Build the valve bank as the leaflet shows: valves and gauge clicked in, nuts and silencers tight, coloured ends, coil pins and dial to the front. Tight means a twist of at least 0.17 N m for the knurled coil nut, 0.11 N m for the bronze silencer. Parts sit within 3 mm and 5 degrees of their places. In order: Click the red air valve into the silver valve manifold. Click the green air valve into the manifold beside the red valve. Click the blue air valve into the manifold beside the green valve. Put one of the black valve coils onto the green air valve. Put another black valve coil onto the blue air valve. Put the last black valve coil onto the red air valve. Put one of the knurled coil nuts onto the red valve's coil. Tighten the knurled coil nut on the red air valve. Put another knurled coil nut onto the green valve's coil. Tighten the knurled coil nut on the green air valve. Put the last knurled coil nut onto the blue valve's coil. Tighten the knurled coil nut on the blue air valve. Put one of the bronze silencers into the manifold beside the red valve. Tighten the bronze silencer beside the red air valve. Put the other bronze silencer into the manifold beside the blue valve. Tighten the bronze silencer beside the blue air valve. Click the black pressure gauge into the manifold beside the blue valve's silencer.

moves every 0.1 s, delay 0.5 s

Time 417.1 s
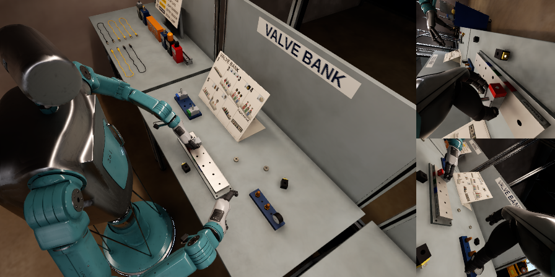C552 R521702328543584531522456587096t515488623i521606624m504606625e436688260 L483727423546583531450495587044t515483624i523424625m506423625e392685470

Lt500497500i500499500m500504500
Lt500501500i500498500m500504500
Lt500499500i500501500m500499500
Lt501485497i499508499m500506498
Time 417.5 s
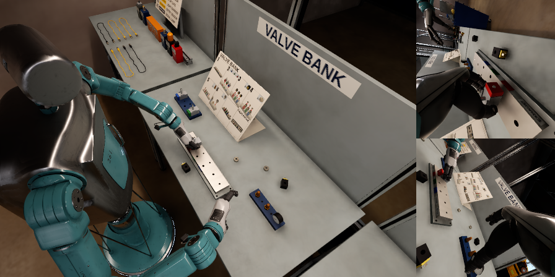C552 R521702328544584531522456587096t515488623i521606624m504606625e436688260 L484729423546583531450495587034t515478624i524429625m506428625e392685469

Lt503470490i498516496m499512495
Lt504462484i498520494m499518492
Lt504464485
Lt504464485i498521493m499520492
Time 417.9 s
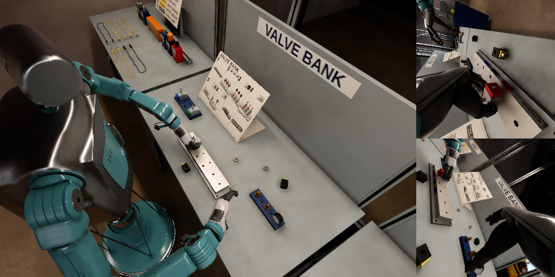C552 R521702328544584531522456587096t515488623i521606624m504606625e436688260 L484729423546583531450495587033t515478624i524428625m506431625e392685469

hold
hold
Lm500519492
L500501500500500498500
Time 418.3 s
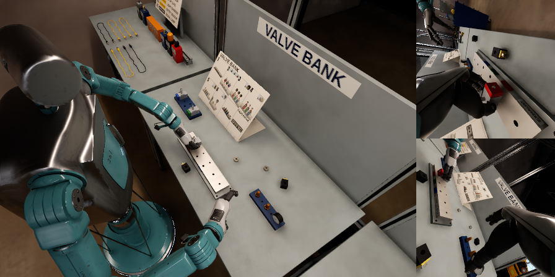C552 R521702328543584531522456587096t515488623i521606624m504606625e436688260 L484729423546583531450495587028t515474624i524431625m506431625e392685469

L500502501
L499504501500500498500
L500507501
L500508501
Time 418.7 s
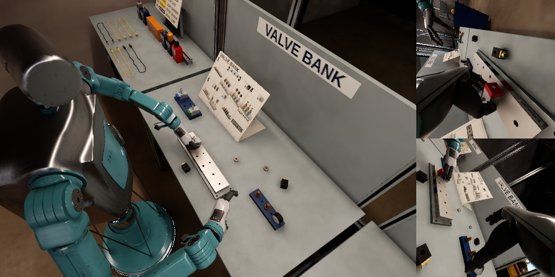C552 R521702328544584531522456587096t515488623i521606624m504606625e436688260 L484729423546583531450495587027t515474624i524431625m506432625e392685469

L499509500
L500511501
L500512501
L499514501
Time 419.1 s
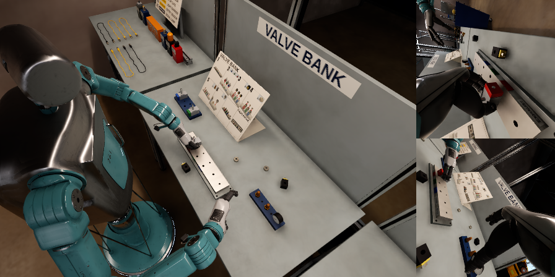C552 R521702328544584531522456587096t515488623i521606624m504606625e436688260 L484729423549582531450497587027t515474624i524431625m507432625e390686469

L499515501
L499513501500501502500
L500514502
L500514502
